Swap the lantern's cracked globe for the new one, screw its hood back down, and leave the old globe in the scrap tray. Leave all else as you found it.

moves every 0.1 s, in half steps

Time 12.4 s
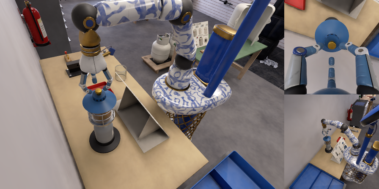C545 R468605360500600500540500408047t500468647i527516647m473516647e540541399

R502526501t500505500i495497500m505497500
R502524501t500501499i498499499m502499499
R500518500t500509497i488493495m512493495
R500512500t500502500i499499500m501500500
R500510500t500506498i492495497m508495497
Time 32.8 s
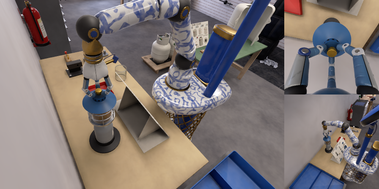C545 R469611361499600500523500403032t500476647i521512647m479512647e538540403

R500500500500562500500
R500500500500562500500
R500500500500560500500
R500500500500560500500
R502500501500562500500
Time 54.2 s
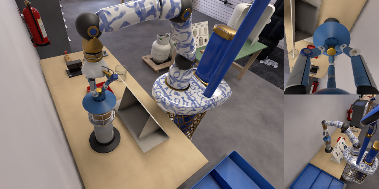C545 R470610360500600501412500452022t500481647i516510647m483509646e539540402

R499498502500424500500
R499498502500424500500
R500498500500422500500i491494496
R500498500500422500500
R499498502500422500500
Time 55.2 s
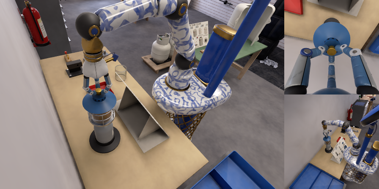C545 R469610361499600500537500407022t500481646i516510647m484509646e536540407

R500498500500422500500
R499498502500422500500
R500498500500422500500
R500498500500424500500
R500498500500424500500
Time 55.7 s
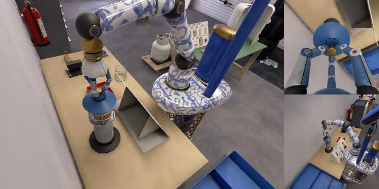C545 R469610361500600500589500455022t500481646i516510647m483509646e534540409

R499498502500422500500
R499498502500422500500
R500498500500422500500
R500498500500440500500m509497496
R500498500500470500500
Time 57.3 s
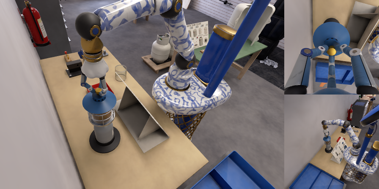C545 R469610361500600500597500525023t500481647i517510647m483510647e532540412

hold
hold
hold
Rt500505498m507496497
hold
hold
Ri494496497m505497497
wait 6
Ri493496497m506496498
hold
hold
Rt500503499i496497498m504498498
Rt500501500i499499500m501500500
Rt500499500i501500500m499500500
Rt500498500i501501500m498501500
Rt500498500i502501500
Rt500497500i502501500m497502500
Rt500497500i503502500
Rt500497500i503502500m498501500
hold
Ri501500500
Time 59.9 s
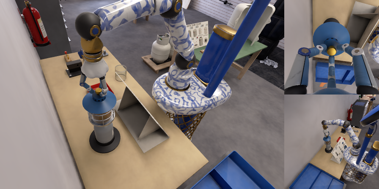C545 R469610361500600500597500525033t500476647i521512647m479512647e532540412

hold
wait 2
R500500500500510500500
R500500500500534500500
R500500500500552500500
R500500500500560500500
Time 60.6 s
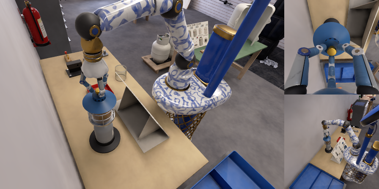C545 R469610361500600500600500503033t500476647i521512647m479512647e532540411

R500498500500562500500
R499498502500562500500
R502500501500562500500
R502500499500562500500
R500500500500562500500
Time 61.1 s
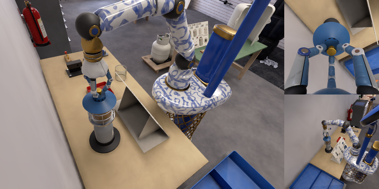C545 R469610361500600500582500443033t500476647i521512647m479512647e534540409

R500498500500562500500
R500500500500562500500
R500500500500560500500
R499500502500560500500
R499498502500562500500
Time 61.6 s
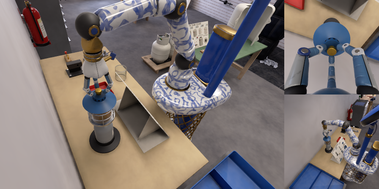C545 R469610361500600500537500407033t500476647i521512647m479512647e535540408

R500498500500562500500
R500500500500562500500
R500500500500562500500
R500500500500562500500
R500500500500562500500
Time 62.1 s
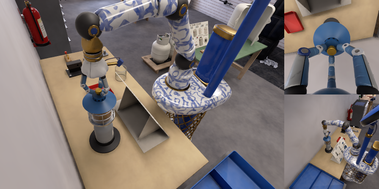C545 R469610361500600500479500402033t500476647i521512647m479512647e536540406

R500500500500560500500
R500500500500560500500
R500500500500562500500
R499500502500562500500
R500498500500562500500
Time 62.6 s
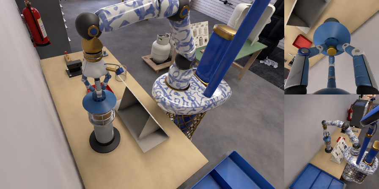C545 R469610361500600501429500429033t500476647i521512647m479512647e537540404

R500498500500562500500
R500500500500562500500
R502500501500562500500
R500500500500552500500
R500500500500528500500
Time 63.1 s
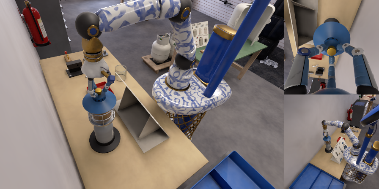C545 R469610360500600500403500474033t500476647i521512647m479512647e538540403

hold
hold
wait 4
Rt500506500i495497500m504498500
hold
Rt500506500i495497500m505497500
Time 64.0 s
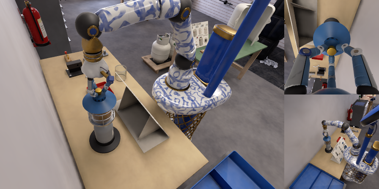C545 R469610360500600501403500475026t500479647i518511647m481511647e539540402

Rt500501500i494497500m505497500
Rt500501499i499499499m505497500
Rt500505498i495497497m504498498
Rt500509496i491495494m508496495
Rt500507497i492496496m506497496
hold
hold
Rt500506498
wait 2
Rm506496497
Ri492495497
Rt500507498m507496497
Rt500507497
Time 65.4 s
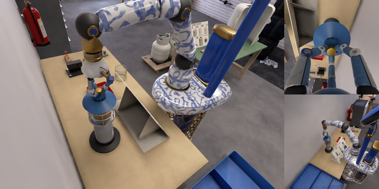C545 R469610360500600501403501475022t500481647i516509647m484509647e539540402

R500498500500488500500i492495496
R500498500500456500500i491495496
R500498500500430500500t500507497m508496496
R500498500500422500500t500508497i491494496
R498498501500422500500m509496496
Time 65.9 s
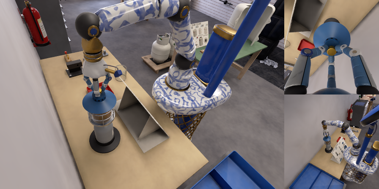C545 R470610361500600501428501431022t500481647i516510647m483509647e538540404

R499498502500420500500
R499498502500420500500i491493495
R499498502500420500500
R500498500500420500500
R500498500500420500500
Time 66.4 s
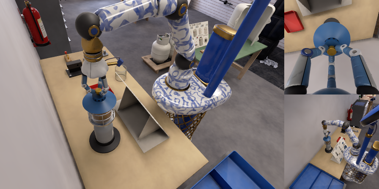C545 R469610361500600501487501401021t500482647i516510647m484509647e536540407

R500498500500420500500
R500498500500422500500
R499498502500420500500
R500498500500420500500
R500498500500420500500
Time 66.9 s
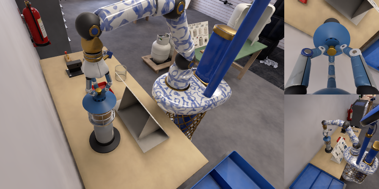C545 R469610361499600500558501418021t500482647i516510647m483509647e534540409

R500498500500420500500
R500498500500420500500
R499498502500422500500
R499498502500422500500
R500498500500420500500
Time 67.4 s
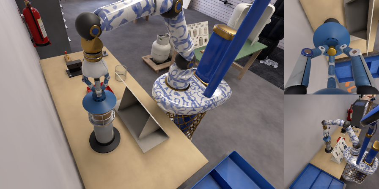C545 R469610361500600500599500486022t500482647i516510647m483509647e532540411

R500498500500420500500i492492495m510497496
R500498500500432500500
R500498500500464500500
R499498502500490500500
hold
R499498502500500500500
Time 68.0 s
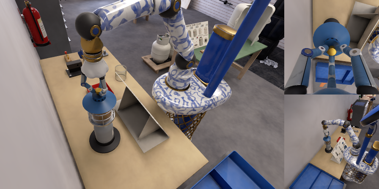C545 R469610361500600500597500525022t500482647i516510647m484510647e531541413

hold
R500498500
hold
R500496500
hold
R500500500
hold
hold
hold
hold
hold
hold
hold
Rt500507497i491493495m509495496
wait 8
Rt500505498i493496497m506496497
Rt500501499i498499499m502499499
Rt500499500i501500500m499500500
Rt500499500i501500500m499501500
Rt500498500i502501500m498501500
Rt500497500i502501500m498501500
Rt500495500i504502500m496502500
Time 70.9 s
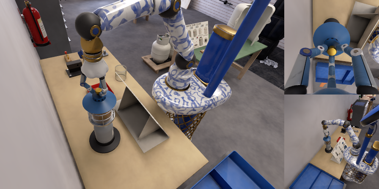C545 R469610361500600500597500525028t500478647i519512647m481511647e531541413

Rm497501500
hold
hold
hold
Ri500499499
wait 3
R500498500
hold
R500498500
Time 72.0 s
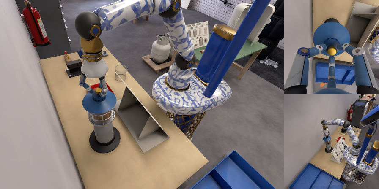C545 R469609360500600500597500525033t500475647i521512646m479512647e531541413

hold
hold
R500500500500504500500
R500500500500526500500
R500500500500550500500
R502498501500560500500
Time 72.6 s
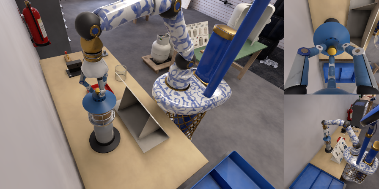C545 R469609361500600500600500500033t500475647i522512646m479512647e531541412

R501498502500562500500
R502500501500562500500
R500500500500562500500
R500500500500562500500
R500500500500560500500
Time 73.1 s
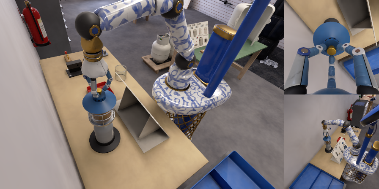C545 R469609361500600500584500445033t500475647i522512646m479512647e533540411

R499500502500560500500
R499498502500562500500
R500498500500562500500
R500500500500562500500
R500500500500562500500
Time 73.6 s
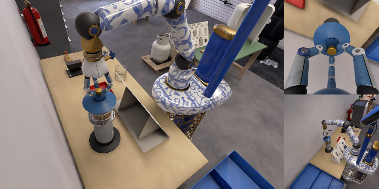C545 R469609361500600500540500408033t500475647i522512646m479512647e534540409

R500500500500562500500
R500498500500560500500
R499500502500560500500
R500500500500562500500
R500500500500562500500
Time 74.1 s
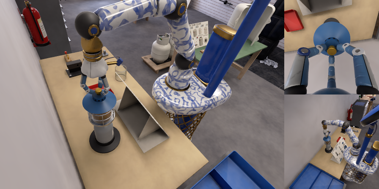C545 R469609361500600500483500401033t500475647i522512646m479512647e535540407

R500500500500562500500
R502498501500562500500
R501498502500562500500
R500500500500562500500
R500500500500562500500
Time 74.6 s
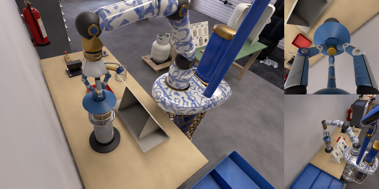C545 R469609361500600500431500427033t500475647i522512646m479512647e537540406

R500500500500560500500
R500500500500560500500
R498500499500562500500
R500500500500558500500
R500500500500536500500
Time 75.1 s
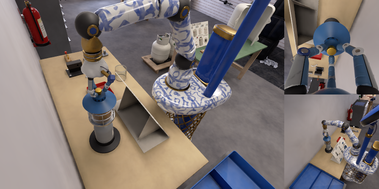C545 R469609360501600500405501470033t500475647i522512646m479512647e538540404

R500498500
hold
hold
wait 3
Rt500506499i496498500m505497499
hold
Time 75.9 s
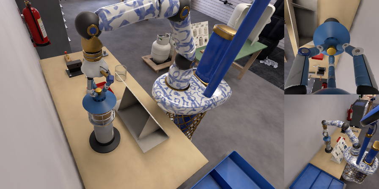C545 R469609360500600500403501475029t500478647i520511646m480511647e538540404

Rt500506500i496498500m505497500
Rt500502500i496498500m504498500
Rt500499500i496498500m499500500
R500500500i496498500m499500500
Rt500505498i497498498m504497498
Rt500507498i495497497m508496497
Ri496498497m507497497
Ri495497497m507497497
hold
Ri495497498
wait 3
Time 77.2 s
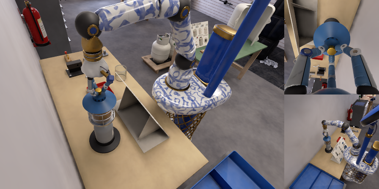C545 R469609360501600500403501475022t500481647i517509646m484510646e538540404

R500500500500482500500
R500500500500450500500
R500500500500428500500
R500500500500422500500t500505498m507496497
R500500500500420500500t500506498i494496497
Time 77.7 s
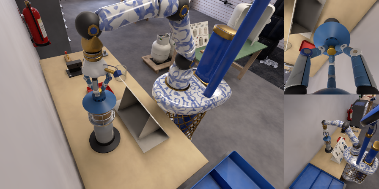C545 R470609361500600501424501434022t500481647i516510646m484509646e537540405

R499500502500420500500t500507497i493495496m509495496
R500500500500420500500
R500500500500420500500
R500500500500420500500
R500498500500420500500
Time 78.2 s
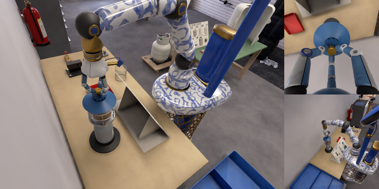C545 R469609361500600501490501401021t500482646i516510646m484509646e535540408

R500498500501422498500
R500500500501422498500
R500500500500420500500
R500498500498420499500
R500498500500420500500
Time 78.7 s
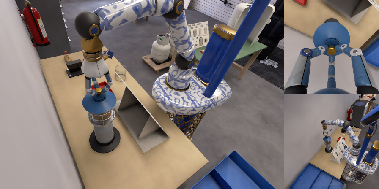C545 R469609361500600500560500420021t500482646i516510646m484509646e533540410

R499500502500420500500
R500498500500420500500
R500498500500420500500
R499500502500420500500
R499498502500422500500
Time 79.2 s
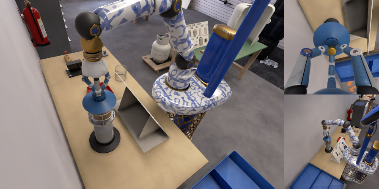C545 R469609361500600500598500482021t500482646i516510646m484509646e531541412

R500498500500422500500
R500498500500438500500
R499498502500470500500
R499500502500492500500
hold
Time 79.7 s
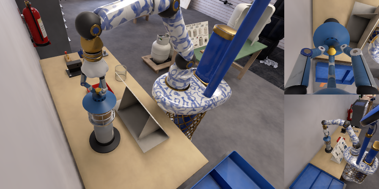C545 R469609361500600500597500525021t500482646i516510646m484509646e530541414

hold
Rm510496496
R500498500
hold
R502496501
hold
R500500500
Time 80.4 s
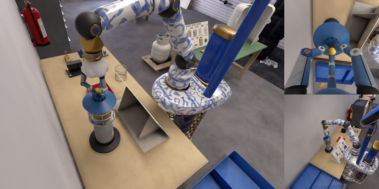C545 R469609361500600500597500525021t500482646i516510646m484510647e530541414

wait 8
Rt500505498i494496498m507495497
Ri495497498m506496497
hold
hold
hold
hold
hold
hold
Rt500503499i497498499m503498499
Rt500501500i499500500m501500500
Rt500499500i501500500m499500500
Rt500498500i502501500m499501500
Rt500498500i502501500m498501500
Rt500497500i503502500m498501500
Rt500497500m497502500
Rt500497500
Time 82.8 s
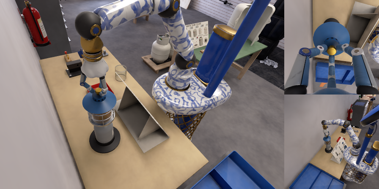C545 R469609361500600500597500525029t500477647i520512647m481511647e530541414

Rm498501500
Ri501500500
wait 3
R500500500500512500500
R500500500500536500500
R500498500500554500500
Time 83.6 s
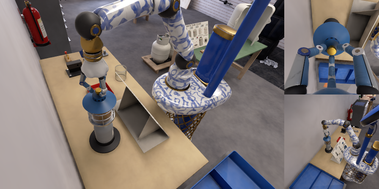C545 R469609361500600500599500513033t500476647i521512647m479512647e530541413

R500498500500562500500
R499500502500562500500
R500500500500562500500
R500500500500562500500
R502500501500562500500
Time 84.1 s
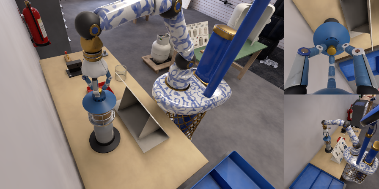C545 R469609361500600500590500456033t500476647i521512647m479512647e532541412

R502500501500562500500
R499500502500560500500
R500500500500560500500
R500498500500562500500
R500498500500562500500
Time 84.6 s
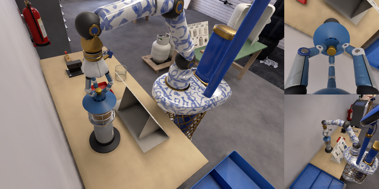C545 R469609361500600500551500414033t500476647i521512647m479512647e533540410

R500500500500562500500
R498500501500562500500
R499500502500562500500
R500500500500560500500
R500498500500560500500
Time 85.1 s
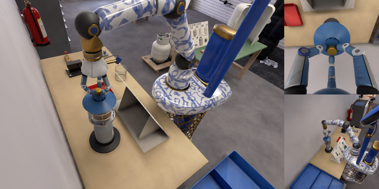C545 R469609361500600500496500400033t500476647i521512647m479512647e534540408

R500498500500562500500
R502500499500562500500
R502500501500562500500
R500500500500562500500
R500500500500560500500
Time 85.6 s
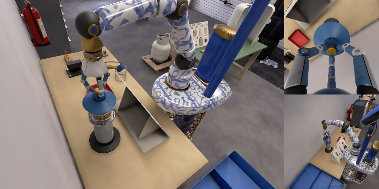C545 R470609361500600500441500419033t500476647i521512647m479512647e536540407

R500500500500562500500
R500500500500562500500
R500498500500562500500
R499498502500562500500
R499500502500550500500
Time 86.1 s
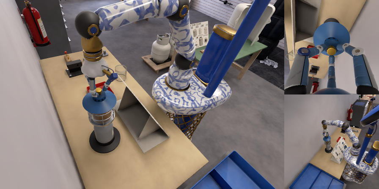C545 R469609360500600500406500465033t500476647i521512647m479512647e537540405

R500500500500524500500
R500500500500506500500
R500500500
hold
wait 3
Rt500506500i496498500m505497500
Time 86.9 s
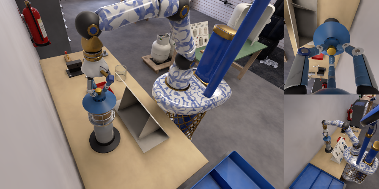C545 R469609360500600500403500475033t500476647i521512647m479512647e537540405

hold
Rt500506500i496498500m505497500
Rt500501500i495497500m505497500
Rm501499499
Rt500503499i498499500m503498499
Rt500507497i495497497m507496496
Ri494497496
Rm508496496
hold
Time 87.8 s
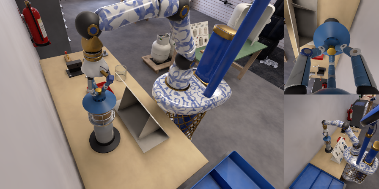C545 R469609360500600500403501475022t500481647i517509646m484509647e537540405

Rt500506498
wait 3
R500498500500486500500
R500498500500456500500
R500498500500432500500
R500498500500422500500
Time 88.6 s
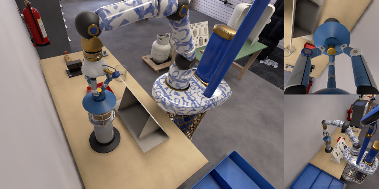C545 R469609361500600501418501443022t500481647i516510646m484509647e537540405

R498498499500422500500t500507497i493495497m509495496
R498498499498422499500
R500498500500422500500t500508496i492495496m510495495
R500498500500422500500
R500498500500422500500t500508497
